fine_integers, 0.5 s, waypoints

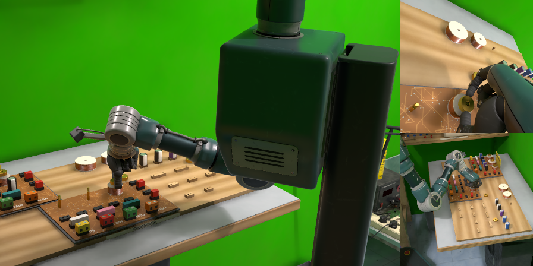R 481 -264 42, 0 0 -100, 47 -88 0, 13, tips 14 27 107, 19 66 109, 6 44 63, -10 41 57, -22 42 51. Base. Camera -150 931 705, 31 -88 -36, -94 -35 4
48091,-26362,4246,30451,7643,-49,1263,1362,2737,10711,1860,6550,10852,616,4450,6271,-990,4148,5681,-2185,4150,5138,0,0,0

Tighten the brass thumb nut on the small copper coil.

48214,-26477,4289,27835,14596,-10,2217,1492,2116,10689,1721,7254,10735,617,4350,6871,-990,4049,6321,-2086,3933,5608,3,1,4
